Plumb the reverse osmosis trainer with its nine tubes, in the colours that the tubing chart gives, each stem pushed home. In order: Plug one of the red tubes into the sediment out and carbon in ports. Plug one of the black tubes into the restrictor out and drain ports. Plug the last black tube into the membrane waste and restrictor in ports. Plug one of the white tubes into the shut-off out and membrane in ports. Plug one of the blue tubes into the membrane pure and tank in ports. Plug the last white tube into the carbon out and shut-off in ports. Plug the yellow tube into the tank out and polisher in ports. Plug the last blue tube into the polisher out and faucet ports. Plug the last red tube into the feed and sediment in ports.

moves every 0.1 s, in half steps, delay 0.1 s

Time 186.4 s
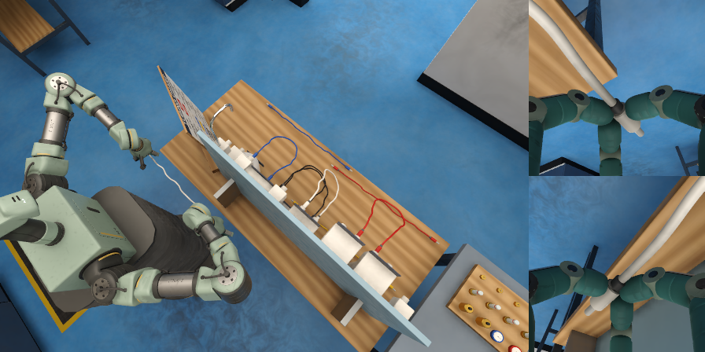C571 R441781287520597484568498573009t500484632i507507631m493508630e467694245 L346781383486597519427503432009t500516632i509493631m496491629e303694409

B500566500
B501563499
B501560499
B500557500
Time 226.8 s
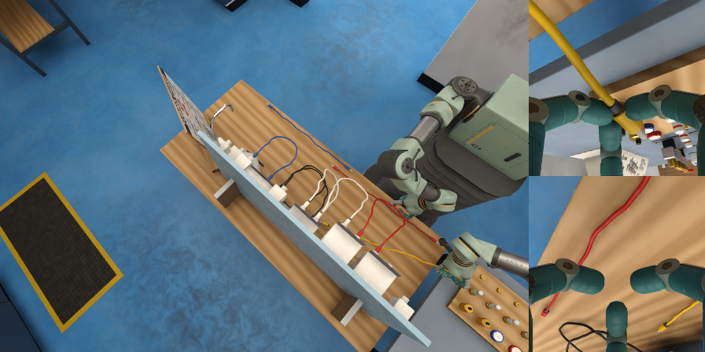C571 R639802314471595512441492420024t500480632i518510632m483510632e603708331 L672773243526587459570512570008t500515632i508493632m496491631e710682242

R496492427500496497500 L576400482490498482500e554432505
R493490424500494497500 L582406476490498482500e564450498
R493488424500496497500 L586414472491498483500e571458496
R493488424500496497500 L590422465491498483500e576462496
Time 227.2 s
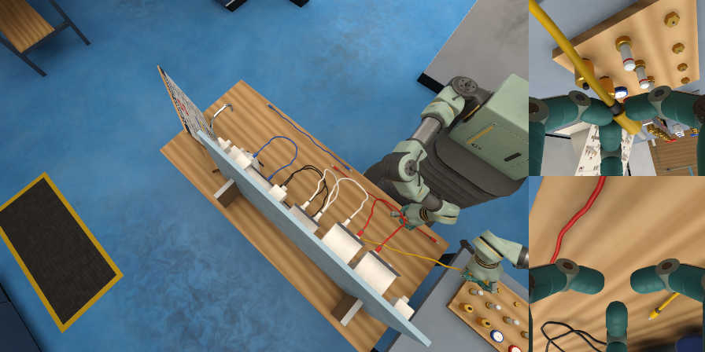C571 R638801302472595511443493418024t500480632i518510632m483510632e605708329 L685758239534582455571510570008t500515632i508493632m496491631e720672243

R495488425499496499500 L594430458491498483500e586478492
R495488425500494500500 L597442452490500485500e592492489
R496486427 L600452446491500486500e602510484
R498486425499494501500 L604464442493500487500e610524481
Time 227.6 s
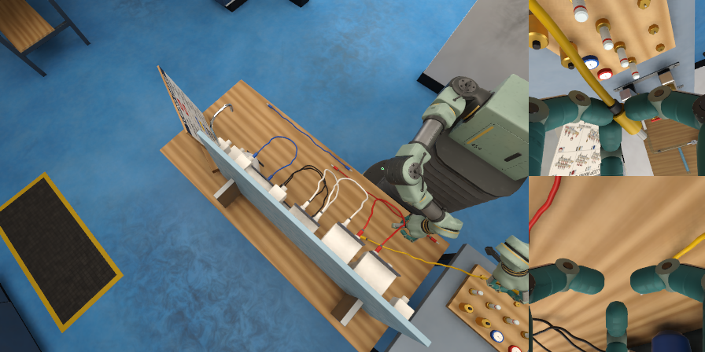C571 R637800290472595511445494417024t500480632i518510632m483510632e609709326 L700748231540577451571508570007t500515632i507493632m496491631e735669241

R496486427499494501500 L604472439494498492500t500489493i489509490m508510491e616532484
R498486425 L604488439496498493500t500488493i488510489m509511490e619540487
R495488428499494501500 L598504442t500489494i489509491m507510492e614556488
R496488438 L572526461e583566486
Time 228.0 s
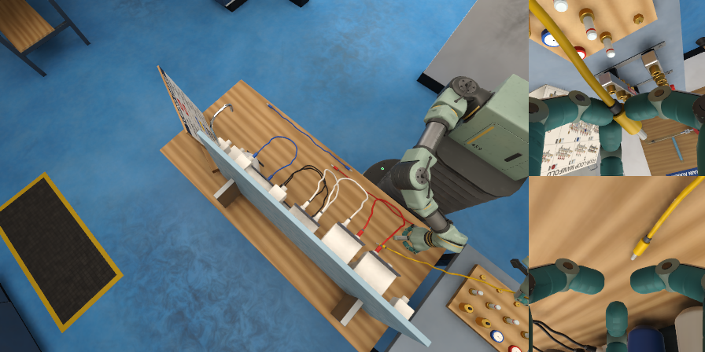C571 R636798277471595510448493415024t500480632i518510632m483510632e615711322 L716746220543575450571506570008t500515632i507493632m495491631e754674239

R498490451499496499500 L542540480499500499500e545564485
R498494470 L517534494
R497496486
hold
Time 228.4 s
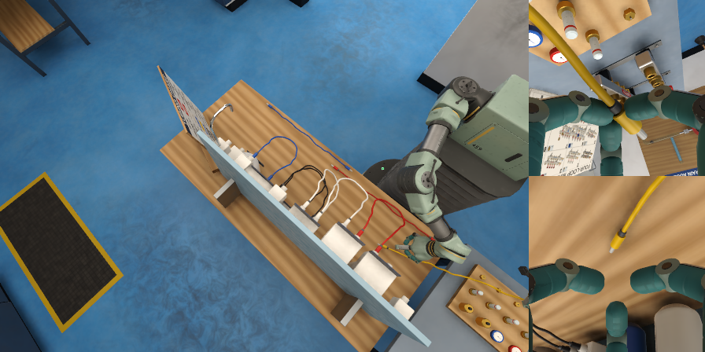C571 R636797271472595510449494414024t500480632i518510632m483510632e618712320 L721751217544574449571506570008t500515633i507493632m495491631e760682237

hold
hold
hold
hold
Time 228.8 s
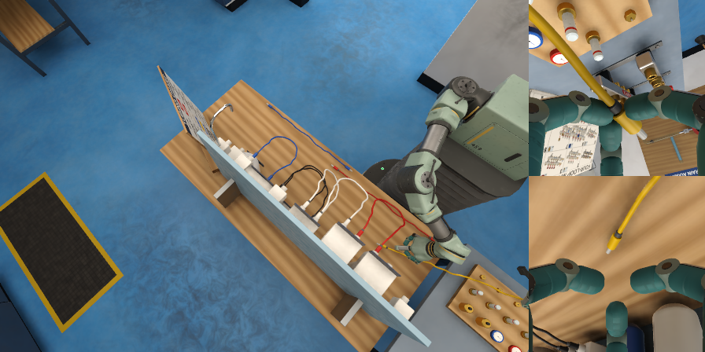C571 R636797270472595509449493414024t500480632i518510632m483510632e618712320 L721752217544574449571506570008t500515633i507493632m495491631e760682237

hold
R499498504 L497496506
R497496506 L496496507
hold
hold
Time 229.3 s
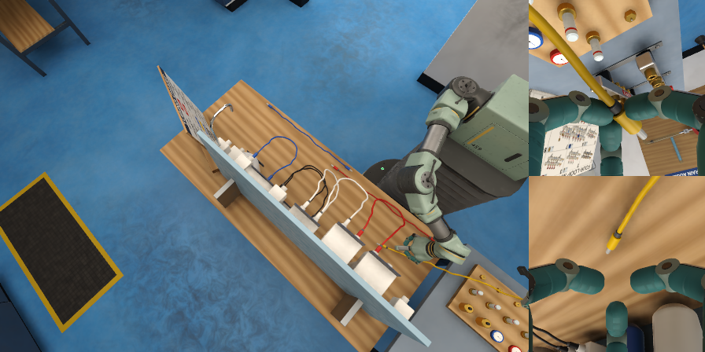C571 R636797271472595509449493414024t500480632i518510632m483510632e618712320 L721752217544574449571506570008t500515633i507493632m495491631e760682237

hold
hold
R489526506497494494500
R475558509494490489500
R459594513491484483500
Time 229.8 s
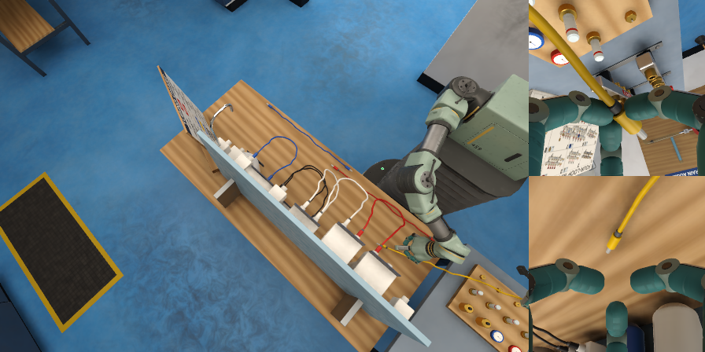C571 R635799271473596509450493414024t500480632i518510632m483510632e616715321 L721752217544574449571506570008t500515633i507493632m495491631e760682237

R451612516488482480500
R455616515490486485500
R465608513
R480586509
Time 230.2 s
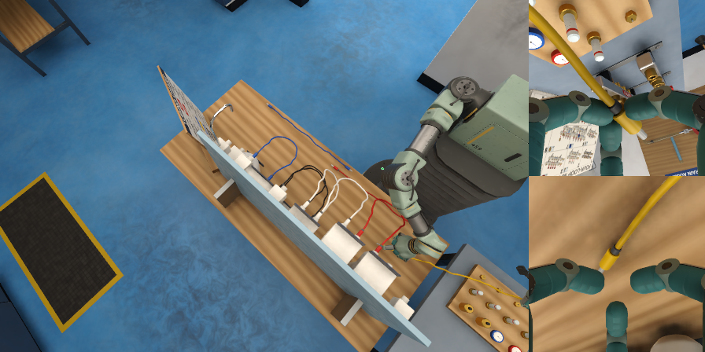C571 R628816272481598502457494410024t500480632i518510632m483510632e610730329 L721752218544574449571506570008t500515633i507493632m495491631e760682237

R489562506
R496536504
hold
R500504503
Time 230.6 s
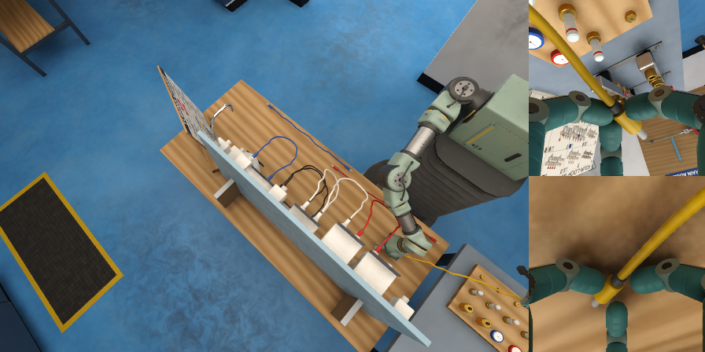C571 R626826273482598501457493410024t500480632i518510632m483510632e611736330 L721752217544574449571506570008t500515633i507493632m495491631e760682237

hold
Ri500500501
hold
hold
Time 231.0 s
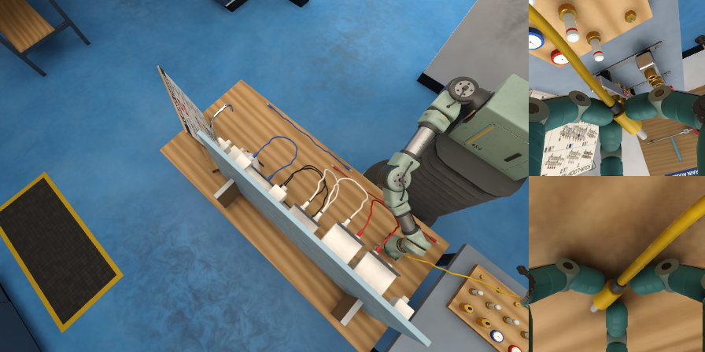C571 R626826273482598501457493410024t500481632i517510632m483510632e611736330 L721752218544574449571506570008t500515633i507493632m495491631e760682237

Rt500503500i497498501m503498500
Rt500504500i496498501m504498500
Rt500504500m504498500
Rt500499500i496498500m499500500
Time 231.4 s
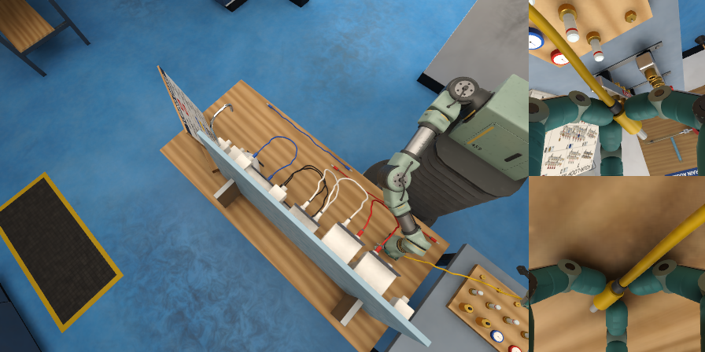C571 R626826273482598500457493410018t500483633i514509632m485509633e611736330 L721752217544574449571506570008t500515633i507493632m495491631e760682237

Rt500502498i497498498m503498497
Rt500507495i492494493m510494493
Rt500512492i487492489m516490488
Rt500513493i486491489m515490489 L500496503
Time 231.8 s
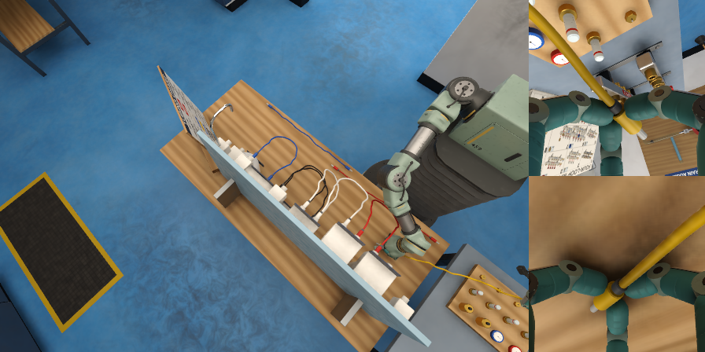C571 R626827273482598501457493410012t500484631i510507630m489508630e611736330 L721752217544574449571506570008t500515633i507493632m495491631e760682237

Rt500511494i490493493m510492493
Rt500509496i494495497m505494497
R500496503t500510495i494495496m506494496
R500490503i493494496m506493496
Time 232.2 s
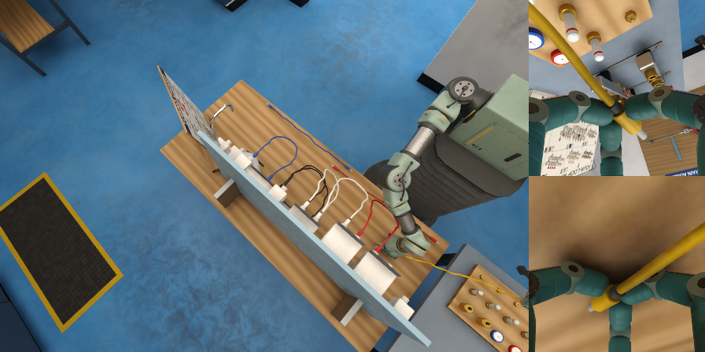C571 R626827273482598501457493410008t500484632i508506629m493507629e611736330 L721752217544574449571506570008t500515633i507493632m495491631e760682237

R500480503i493494495
R500466503
R500454503t500511493i492493494m507493494
R501444501
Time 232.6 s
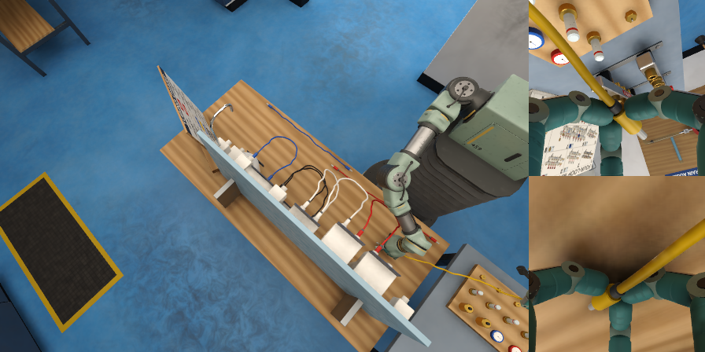C571 R626824273482598501458493410008t500484633i508507630m493508629e610733330 L721752217544574449571506570008t500515633i507493632m495491631e760682237

R501442504
R500454503
hold
hold
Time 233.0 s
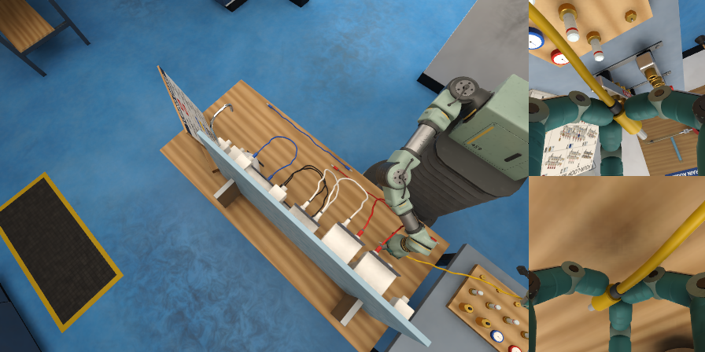C571 R626816273482598501457493410008t500484633i507506630m493508629e608728330 L721752217544574449571506570008t500515633i507493632m495491631e760682237

hold
hold
hold
hold
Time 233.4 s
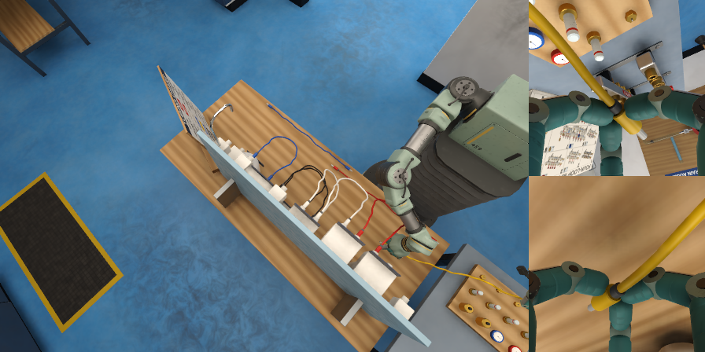C571 R626816273482598501457493410008t500484633i507506630m493507629e608728330 L721752217544574449571506570008t500515633i507493632m495491631e760682237

hold
hold
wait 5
R522484524503502503500 L502490507
R542470546504504504500 L503482511
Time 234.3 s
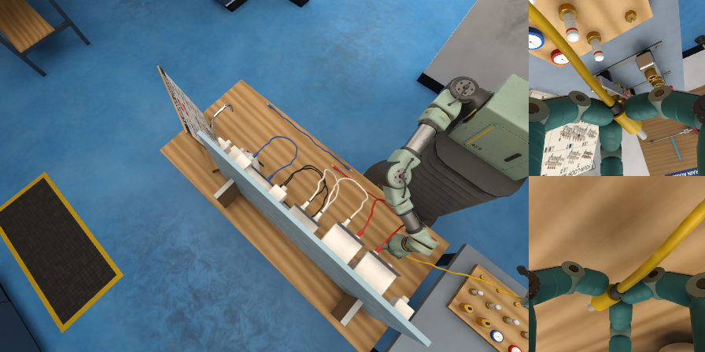C571 R627815273482598501457493410008t500484633i507506630m493507629e608728330 L721751217544574449571506570008t500515633i507493632m495491631e760682237

R566456570509508508500 L503472517
R579446585510510510500 L503468520
R585440596513514513500t500512493i492493493m508492494 L505466524
R581434601514514514500t500513492i490492492m509491493 L505468524
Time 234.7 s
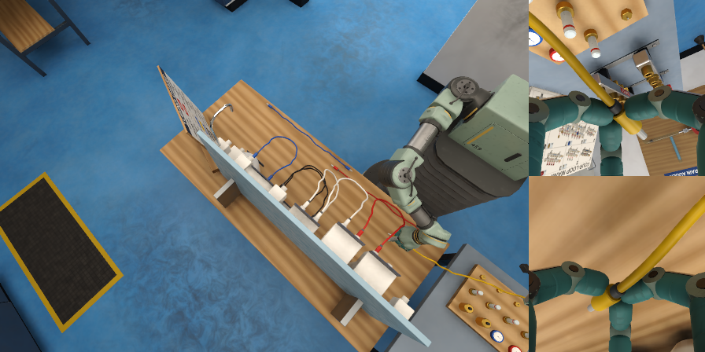C571 R638808285477597506453495412008t500484633i507506630m493507629e608719327 L721747220544574449571506570008t500515633i507493632m495491631e760678238

R571428605516516515500t500514491i489491490m511490491 L506472528
R555422610516516515500t500515490i488491489m511490490 L505478532
R536414613516516515500 L505484535
R516410613517516514500 L505492538
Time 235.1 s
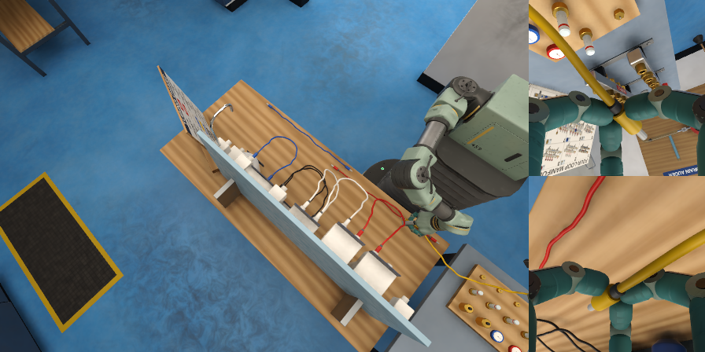C571 R648797301471594516447498415007t500485633i507506629m494507629e613705323 L722744224544574449571506570008t500515633i507493632m495491631e760674240

R493404610516516513500 L505502538
R476404605516516513500 L503510537
R467408594513514513500e482410533 L505514532
R464420580510512510500 L503512528
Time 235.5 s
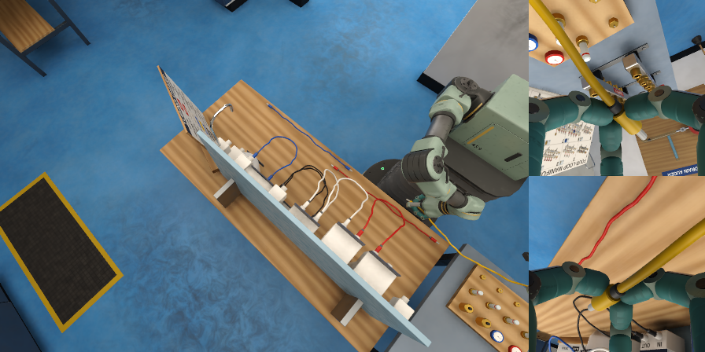C571 R646782318466591525440500420007t500485633i507506629m494507629e613688325 L723745229544574449571506570008t500515633i507493632m495491631e758672240

R475444554507508507500 L503508520e494508494
Le497512494
R495486514t500512493i492493494m507492495
hold
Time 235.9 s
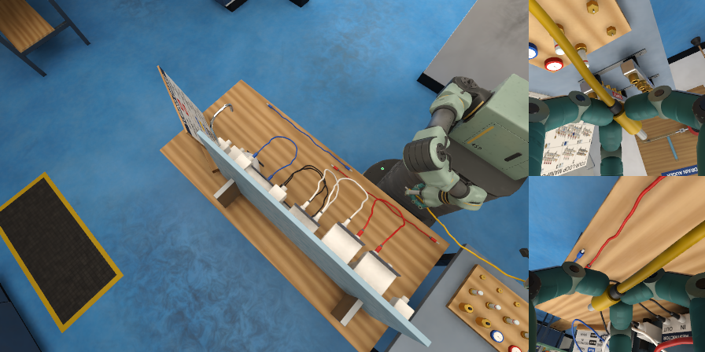C571 R643776324464589529438501422007t500485633i507506630m494507629e612682329 L723747231544574449571506570008t500515633i507493632m495491631e757673240

hold
hold
hold
B500497500
B500491500
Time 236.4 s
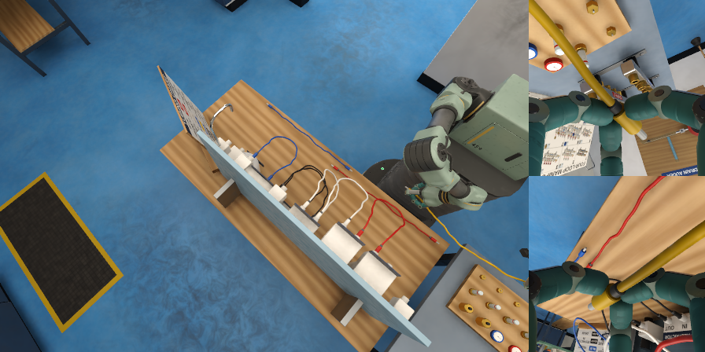C571 R642775324464589530438501422007t500484633i507507630m494507630e611682329 L723747231544574449571506570008t500515633i507493632m495491631e757673240

B500483500
B500477500
B500470500
B500464500
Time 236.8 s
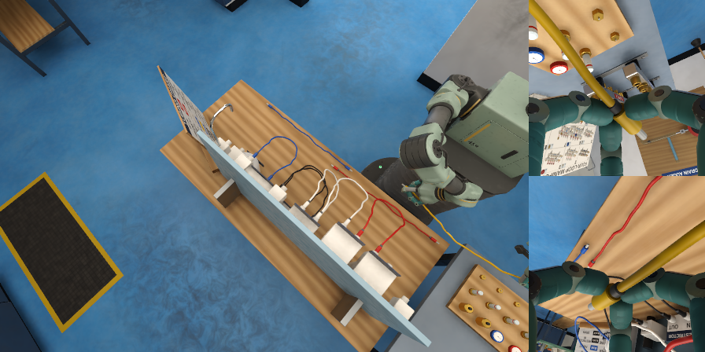C571 R637775329464589530438501422007t500484633i507507630m494507630e604682336 L718747236544574449571506570008t500515633i507493632m495491631e750673246

B500458501
B500452501
B500447501
B499443500
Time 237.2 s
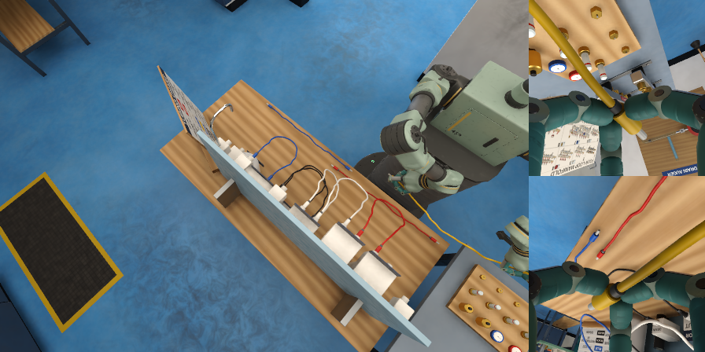C571 R624775342464588530438501422007t500484633i507507630m494507630e590682349 L705747249544574449571506570008t500515633i507493632m495491631e736673260

B499439500
B500434500
B500431501
B500429501
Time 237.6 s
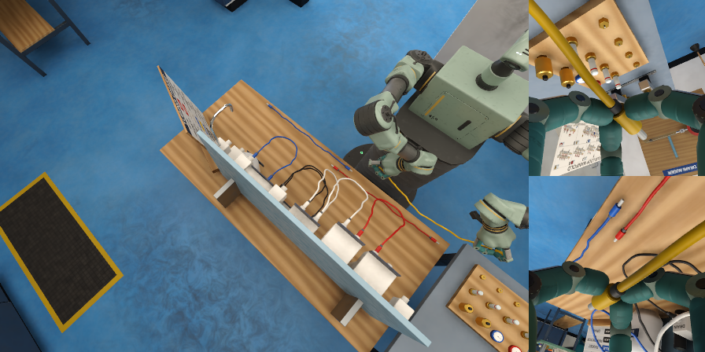C571 R604775361464589529438501422007t500484633i507507630m494507630e570682368 L686747268544574449571506570008t500515633i507493632m495491631e716673279

B500427501
B500426500
B499425500
B499425500
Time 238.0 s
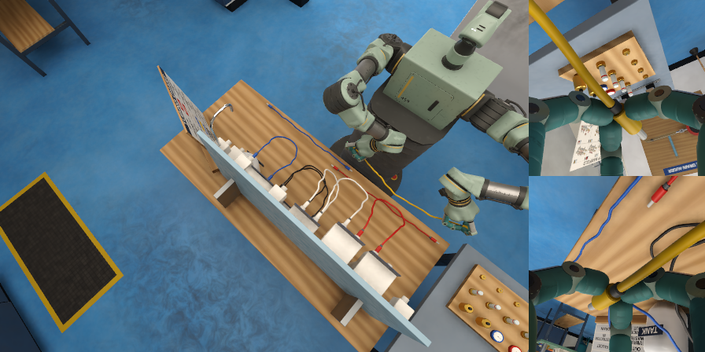C571 R582775382464589529438501422007t500484633i507507630m494507630e548682389 L663747289544574449571506570008t500515633i507493632m495491631e694673300

B500426501
B500428501
B500430501
B500432500
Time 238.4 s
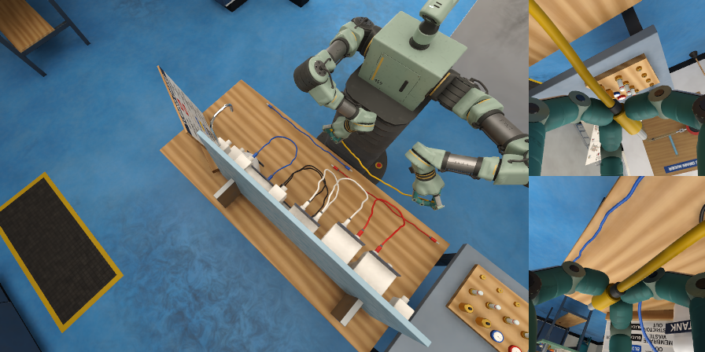C571 R559775403464589529438501421007t500484633i507507630m494507630e526682410 L641747311544574449571506571008t500515633i507493632m495491631e672674322

B500435500
B500439501
B500443501
B500448500
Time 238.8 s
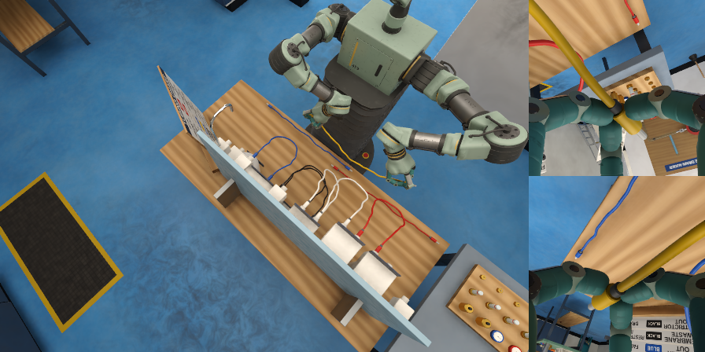C571 R539775422464589529438501421007t500484633i507507630m494507630e507682428 L621747329544574449570506571008t500515633i507493632m495491631e654674340

L501498501 B499453500
B500459501
B500465501
B500471500
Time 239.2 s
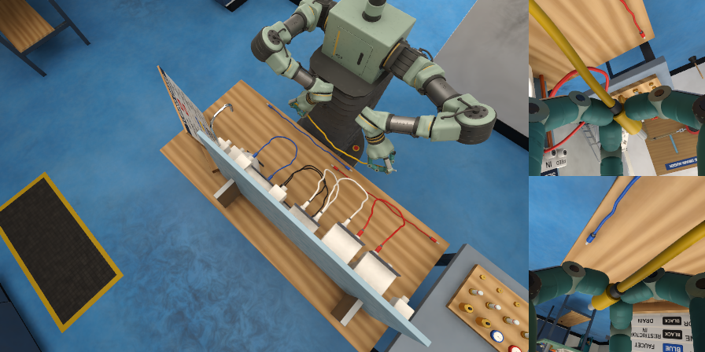C571 R525775435464589529438501421007t500484633i507507630m494507630e494682440 L607746343544574449570506571008t500515633i507493632m495491631e640674352

B500477500
B500484500
B500492500
hold
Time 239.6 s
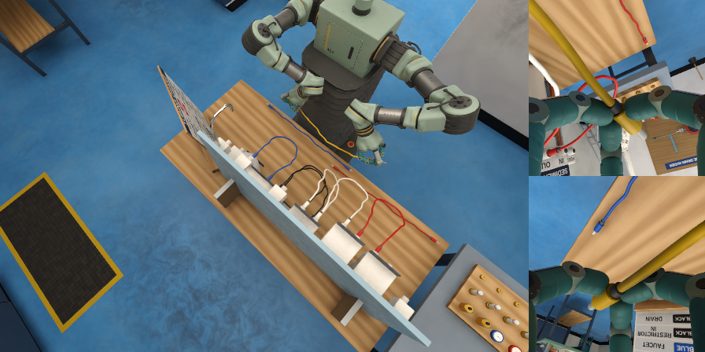C571 R519775441464589529438501421007t500484633i507507630m494507630e488682445 L601747349544574449570506571008t500515633i507493632m495491631e635674357

hold
hold
hold
hold
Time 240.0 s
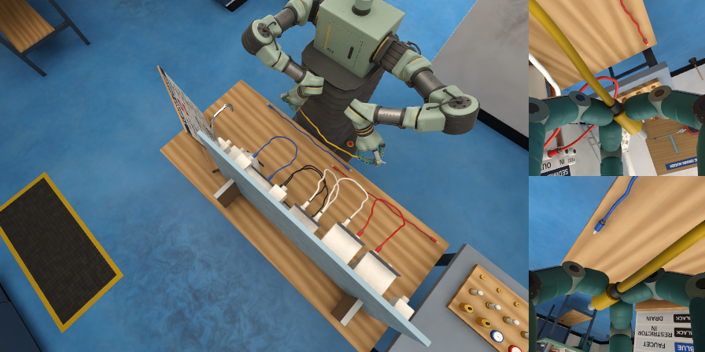C571 R520775440464588529438501421007t500484633i507507630m494507630e488682445 L601747348544574450570506571008t500515633i507493632m495491631e635674357

hold
hold
hold
hold
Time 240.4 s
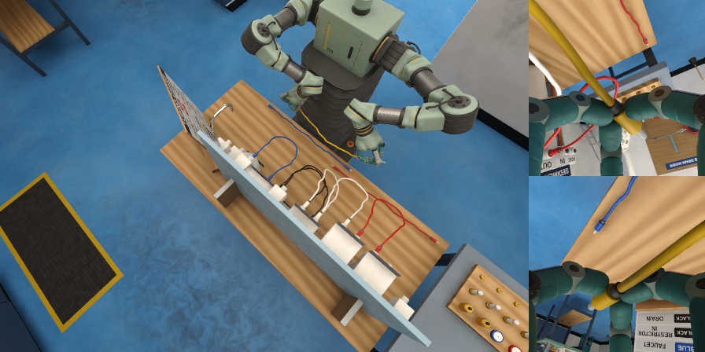C571 R519775441464589529438501421007t500484633i507507630m494507630e488682445 L601747349544574449570506571008t500515633i507493632m495491631e635673357

R480494500497488500500 L483486495506514503500
R459488499496474499500 L466474486511528503500
R443484495494464497500 L449464481516540504500
R439482491493458496500 L442462480517544505500
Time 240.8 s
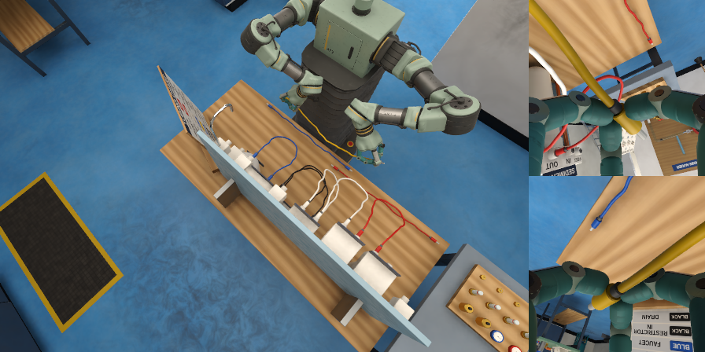C571 R516775440462589525444500417007t500484633i507507630m494507630e484681448 L598745347539576449576505565008t500515633i507493632m495491631e637675357

R442480482491456497500 L436466483518546507500
R445478477491456497500e443510553 L433470483518546507500
R450476471491456497500 L430472485518548507500
R453476468491456497500 L431476488518548507500
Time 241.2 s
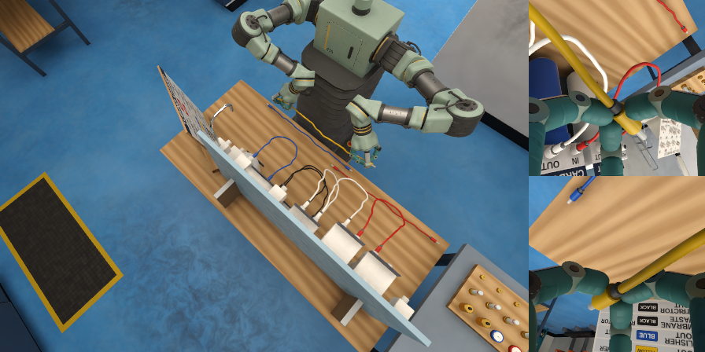C571 R507772437460591512465497406007t500484633i507507630m494507630e476682457 L587740344524583449589501545008t500515633i507493632m495491631e640679356

R457476464491456497500 L431478491518548507500
R460478461491456497500 L431480494518548507500
R464478457493456496500 L429482495518548507500e486540486
R468478452493456496500 L428486500518548507500
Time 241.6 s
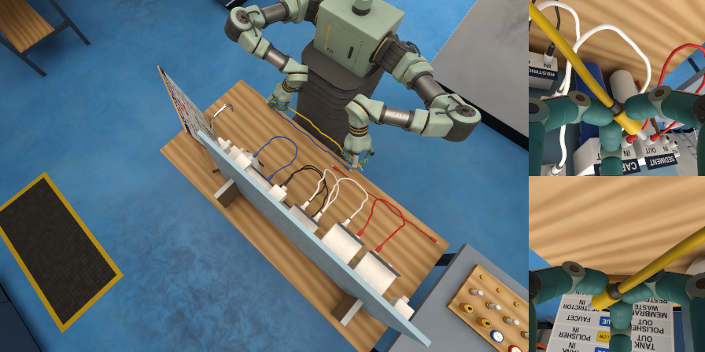C571 R500769430460592499488494401007t500484633i507507630m494507630e469684464 L576738342509588454598501521008t500515633i507493632m495491631e639683354

R471476449491456497500 L425488500518548507500
R472474448491456497500 L424488501518548507500
R474474447491458497500e467544537 L421488501518548507500
R475474442491458497500e471546533 L419488503518548507500
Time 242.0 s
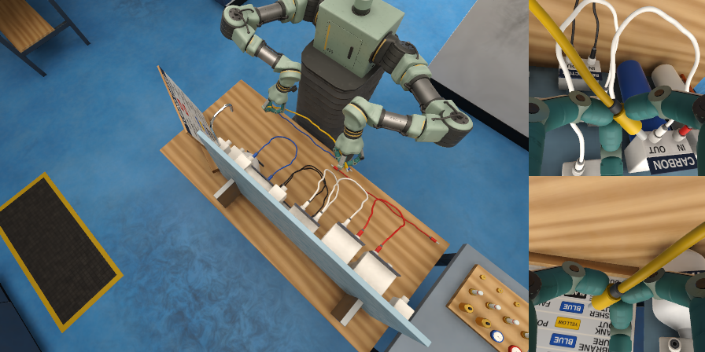C571 R495765422464592486512490401007t500484633i507507630m494507630e464688471 L564736342495593463600503495008t500515633i507493632m495491631e635688352

R475476440491456497500 L417490503518548507500
R476480438491456497500 L417494503518548507500
R475486437491456497500 L418496498518548507500
R475494437491456497500 L419500497518546507500
